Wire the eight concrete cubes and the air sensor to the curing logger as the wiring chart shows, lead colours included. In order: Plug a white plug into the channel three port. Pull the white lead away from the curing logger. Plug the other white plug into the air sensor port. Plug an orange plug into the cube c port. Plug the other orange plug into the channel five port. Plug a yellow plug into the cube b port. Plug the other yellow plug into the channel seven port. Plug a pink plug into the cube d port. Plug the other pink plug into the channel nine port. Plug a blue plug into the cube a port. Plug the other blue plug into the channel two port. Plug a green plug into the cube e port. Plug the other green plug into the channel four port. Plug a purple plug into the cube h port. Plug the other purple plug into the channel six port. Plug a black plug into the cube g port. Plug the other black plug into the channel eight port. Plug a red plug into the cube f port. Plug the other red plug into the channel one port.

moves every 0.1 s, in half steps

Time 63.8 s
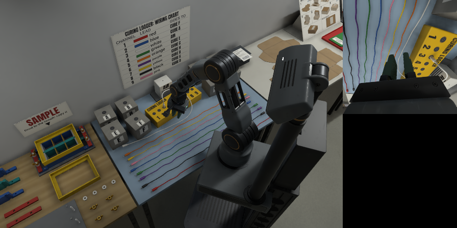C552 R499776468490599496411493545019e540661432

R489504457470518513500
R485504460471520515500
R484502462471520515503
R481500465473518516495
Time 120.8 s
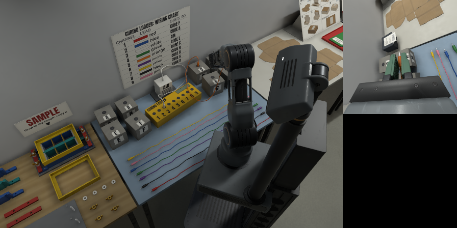C552 R580744539562552559543540419011e558663446

R466462498514518526500
R465466495514518526500
R464468497514516526500
R462470496514516526500
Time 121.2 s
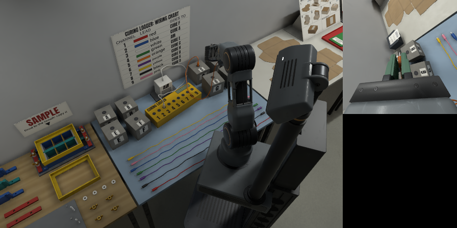C552 R572736538559557557524555420011e557661441

R462470496513516528500
R460474495513516528500
R460476495513516528500
R458476496512516527500
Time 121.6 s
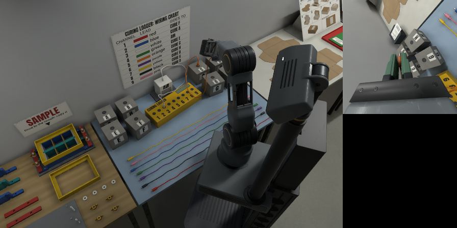C552 R564731537553563557502566425011e556659437

R458476496511516529500
R458478496511516529500
R459480494508516530500
R457480493508516530500
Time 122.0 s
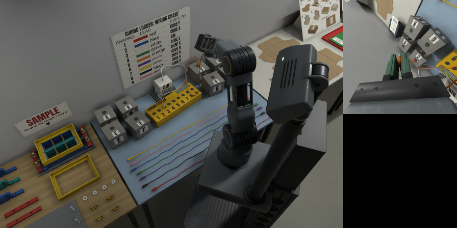C552 R555726536546569556479569431011e555658434

R454478494508516530500
R452478494508516530500
R451480493508514530500
R453480492506514529500
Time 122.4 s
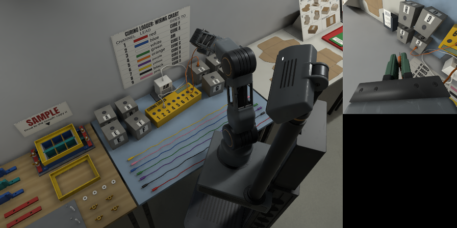C552 R545722535537575555457566439011e555657432

R453480492504516530500
R451480491503516532500
R448480489503516532500
R446478488503516532500
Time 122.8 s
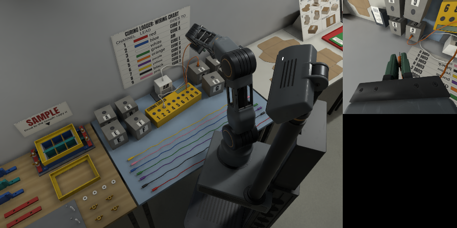C552 R535717533526580554436556448011e554657430

R446478488501516531500
R449478487501514531500
R447478487501514531500
R447480487499514530500
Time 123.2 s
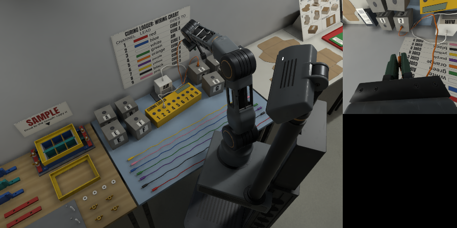C552 R523713530513584553419540456011e553656429

R445478486497514531500
R444478483495514531500
R445476481495516531500
R445478481495514531500
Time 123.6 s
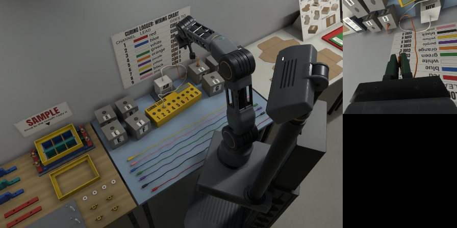C552 R511708527500587550408519465011e552656428

R448488485496512529500
R450504488497512525500
R455530493499510517500
R460554497498508510500
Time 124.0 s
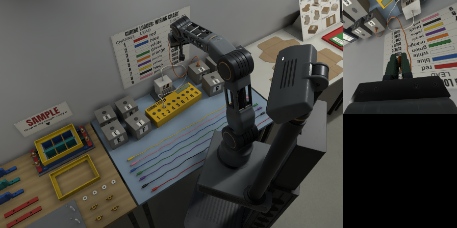C552 R501709524489587549404502473011e551657428

R465576499498506504500
R469586501499504502500
R473592496500504500500
R477592494502504501500
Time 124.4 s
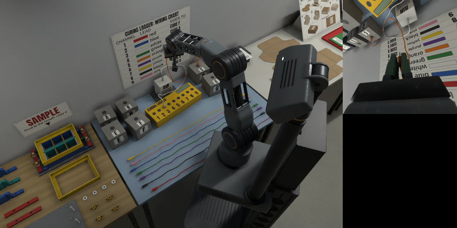C552 R494726524489587548403500477011e546659433

R484592486502506501500
R490592478500506500500
R495592472500506500500
R499590469500506500500
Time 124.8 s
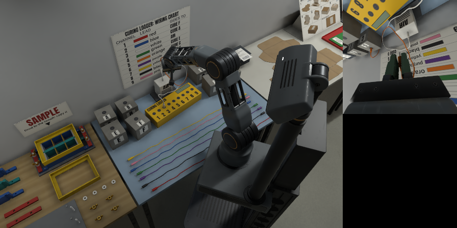C552 R492746520491587549402500482011e541662436

R502590466
R506588468500504500500
R506572472
R506554478
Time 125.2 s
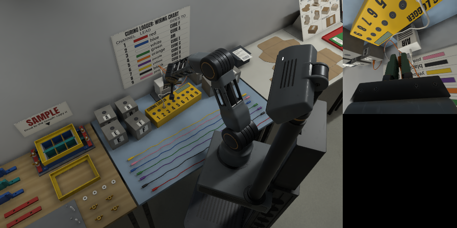C552 R492764514493586550401500484011e537665439

R508542484
R508542484
R504540486499502502500
R505536489
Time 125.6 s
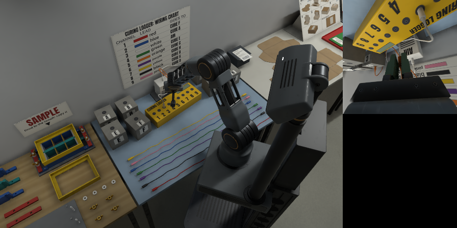C552 R494773510492587550401500485011e534667442

R505534489500500500500
R505534489
R502536490
R503536495
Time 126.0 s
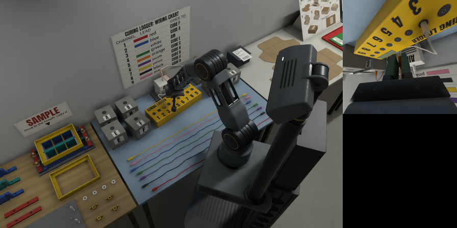C552 R494780508492586550401500485011e532670444

R502530496
R501522498
R501512498
R500506500
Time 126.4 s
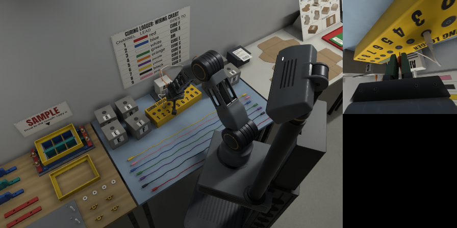C552 R495785508492587550401500485011e530672446

hold
hold
hold
R502500501
R502502501
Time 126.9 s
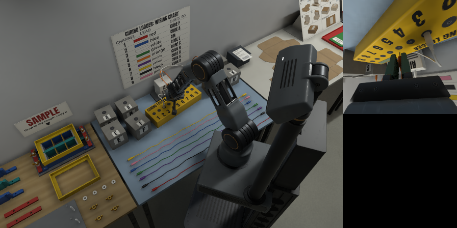C552 R495785508492586550401500485011e530672446

R500506500
R501510498
R501512498
R500512500
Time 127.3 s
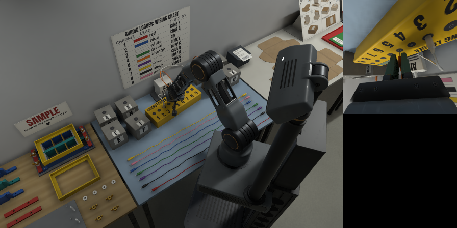C552 R495787507492587550401500485011e529673447

R499510502
R500510500
R500508500
R500508500
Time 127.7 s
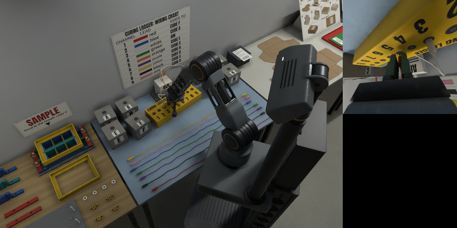C552 R495789508492586550401500485011e528674448

R502506501
hold
R502504501
hold
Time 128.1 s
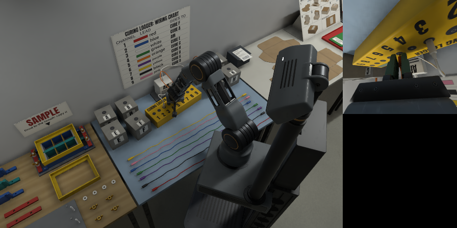C552 R495790508492586550401500485011e528675448

hold
R500504500
R500504500
R500508500
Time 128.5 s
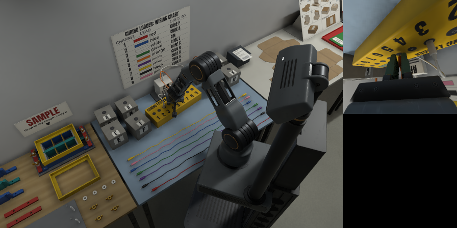C552 R495790508492586550401500485011e528675449

R500510500498500499500
R500512500
R500516500
R500518500
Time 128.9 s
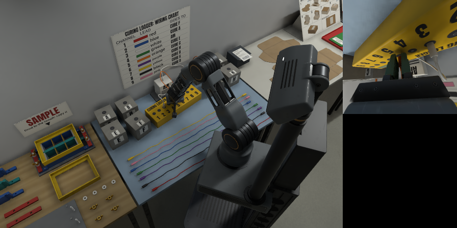C552 R495791508492586550401500485011e527676449

R500518500
R500514500
R500514500
hold
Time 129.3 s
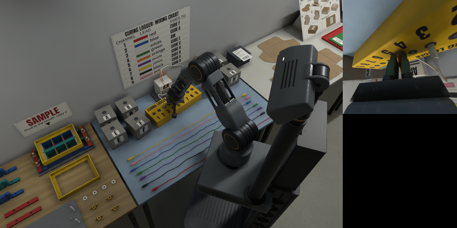C552 R495792508492586550401500485011e527676450

hold
R500512500
R500508500
R500504500
R500498500
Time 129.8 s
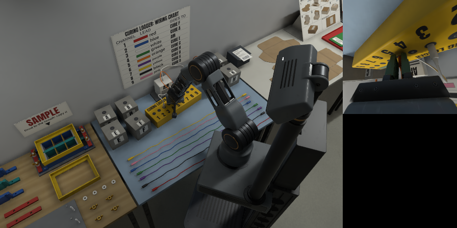C552 R495792508493587550401500485011e527676449

R500496500
R500494500
hold
hold
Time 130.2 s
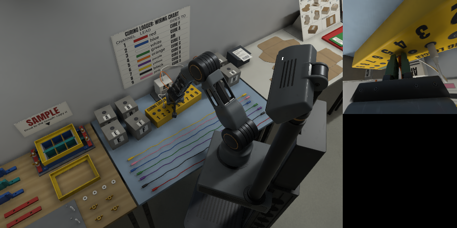C552 R495792508493587549401500485011e527676449

R500498500
R500500500503500499514
R500500500503500499508
R500500500500500500500
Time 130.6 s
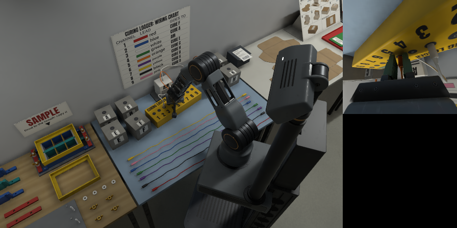C552 R495792508493587550401500485020e527676449

hold
hold
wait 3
R501498498
R501494498
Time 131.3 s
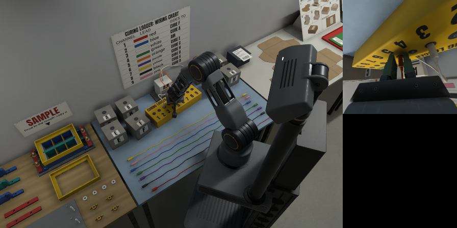C552 R495792507493587549401500485019e527676449

R501484494
R501474489
R502464486
R506460487501498498500
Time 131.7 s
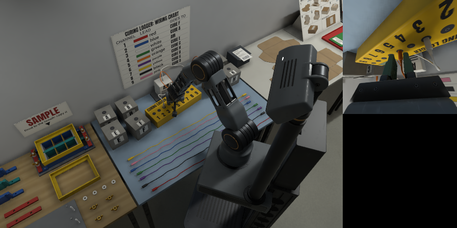C552 R495786505493587549401500485019e529672446

R513460495503496495500
R522466506505492489500
R533474519506486483500
R540480532508484477500
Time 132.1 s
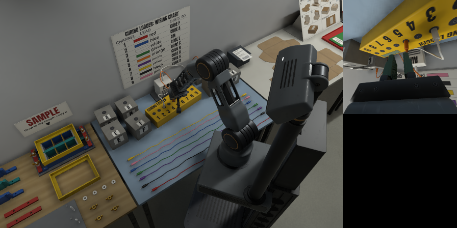C552 R501779507497585552403510477019e534668443

R548486540508482473500
R549488542509480471500
R552488541507480470500
R551488537507480470500
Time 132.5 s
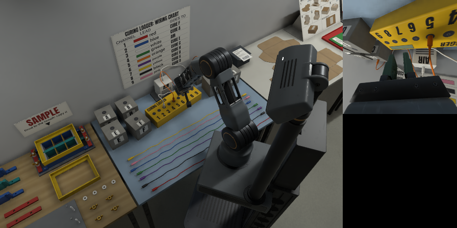C552 R511776516507582557412531465019e537668445

R552490535504480471500
R553492533503482470500
R556494532503482469500
R557494530502482468500
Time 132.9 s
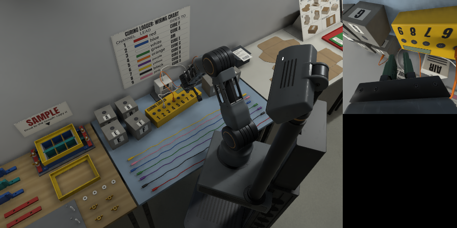C552 R523775523516578560427550454019e540668447

R557494528499482469500
R556494528499482469500
R555496523499484469500
R556496521497484468500
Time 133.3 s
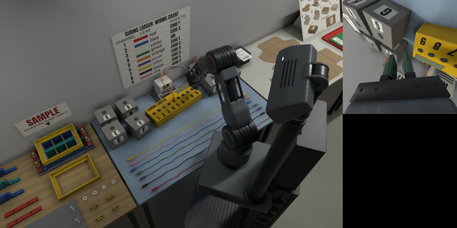C552 R535774528526574561447564445019e543669450

R556498521495484467500
R559498520495484467500
R558500518493486468500
R557500515492486470500
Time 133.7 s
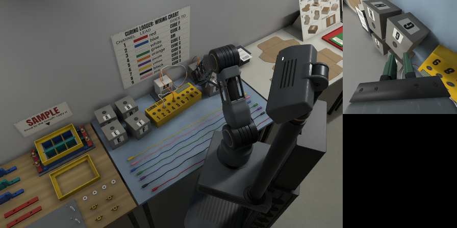C552 R547773532536570561469571437019e546670453

R556502512490486469500
R557502511490486469500
R557504511490486469500
R558506509488486468500
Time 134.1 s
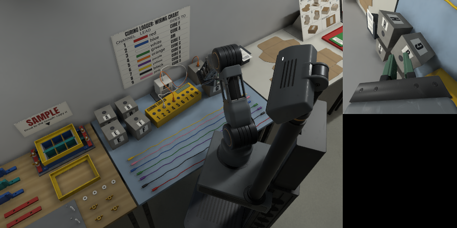C552 R559774534545566560493570429019e549672456

R556506508486488467500
R555506505486488469500
R556508503485488471500
R556510502485488471500
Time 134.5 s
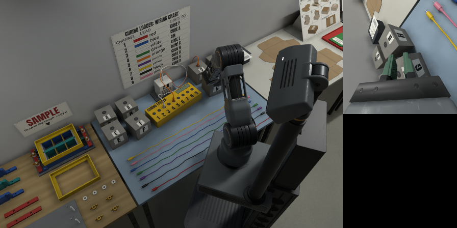C552 R571776535554562558514561422019e553674460

R553510500483488470500
R554510498480488471500
R552510497480488471500
R553514496480488471500
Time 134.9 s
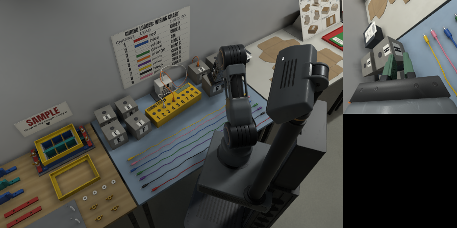C552 R582778535561557554533544416019e556677463

R553516494479490473500
R553516494479490475500
R551516490479490475500
R549516489479490475500
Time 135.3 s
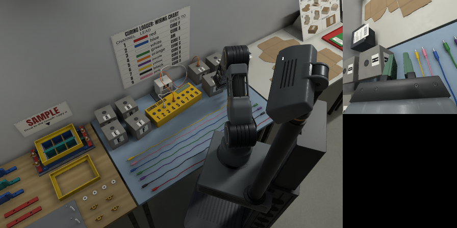C552 R593782533568554550546523414019e561680467

R547520489479490475500
R544524490478490477500
R535532490482492483500
R525538494488496488500
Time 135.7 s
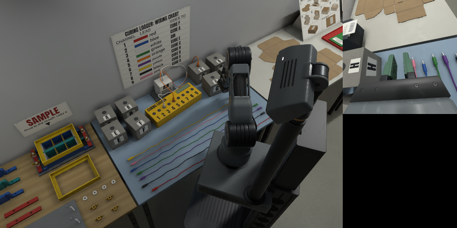C552 R602787531572551547553503415019e565685470

R513548495493498492500
R505552498
R503548499
R502538501
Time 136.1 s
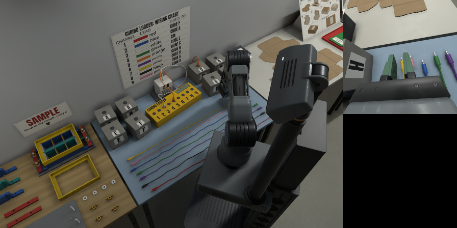C552 R603797531573550546554500416019e566693476

R500526500
R498514499
hold
hold
R500500500
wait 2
R500502500
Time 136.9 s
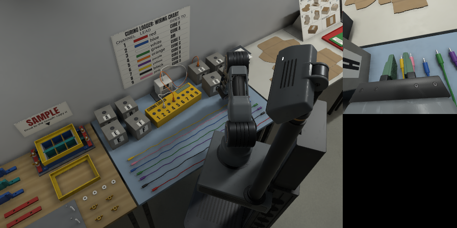C552 R603800531573550547554500416019e566696477

R500504500
R500510500
R500514500
R500516500500498500500
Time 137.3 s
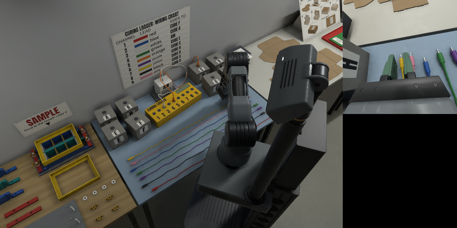C552 R603802531573550546554500416019e566698478

R500516500
R500514500
R500510500
R500506500
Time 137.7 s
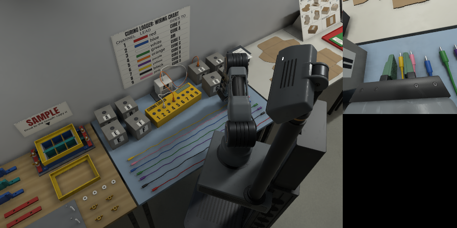C552 R603805531573550547555500416019e566700479

hold
hold
R498500499500500500481
hold
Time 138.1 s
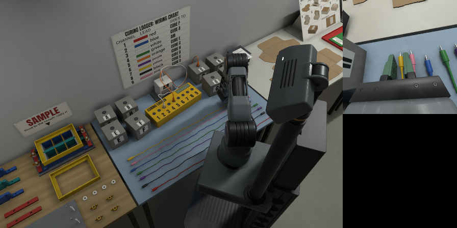C552 R603805531573550547555500416019e566700479

hold
hold
hold
hold
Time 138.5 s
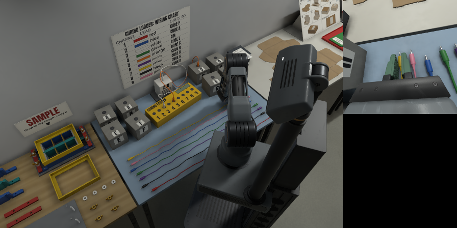C552 R603805531573550547555500416010e566700479

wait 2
R500498500
R501494498
R502482496
R503468495
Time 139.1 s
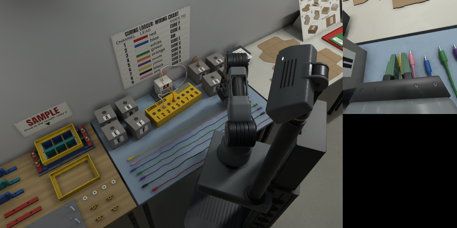C552 R603804530573550547555500416010e566699479

R504452491
R503440488
R494428489500502500500
R483420490502504501500
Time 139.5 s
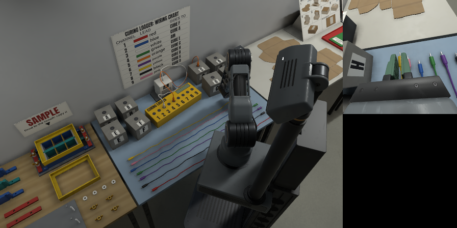C552 R603792528573550547554500416010e566688473

R470416493504506502500
R462418491505506504500
R450420488507506508500
R442426482508508512500
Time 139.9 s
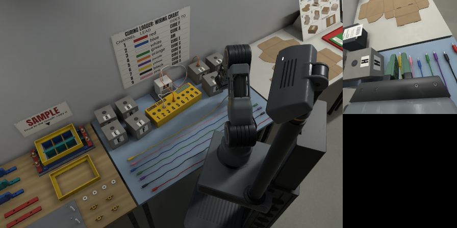C552 R595774526573551546551505414010e561675462

R433432478509510519500
R426438475510510522500
R420446472510512527500
R418454471509512528500
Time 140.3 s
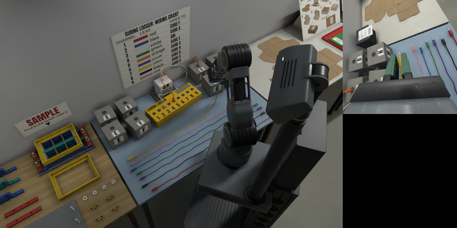C552 R580761521568558545543519411010e556665448

R418462471510510531500
R417468471509510533500
R416474468507510534500
R414478467507510534500
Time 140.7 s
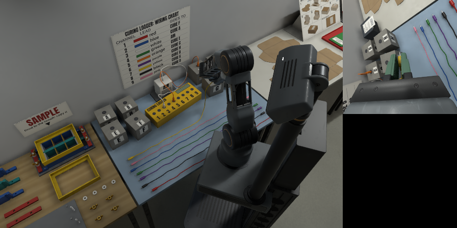C552 R563754514556570545530533410010e554659436

R417482464506510536500
R418484462506510536500
R418484462504510535500
R416484462501510536500
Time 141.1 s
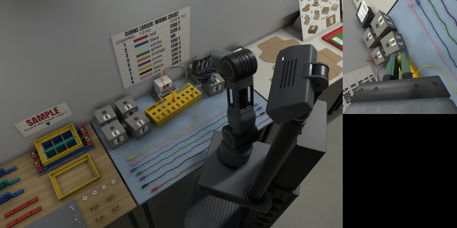C552 R545750507541580545514543411010e554656426

R416486462501508536500
R418484462501508536500
R419484461499510537500
R420482459497510536500
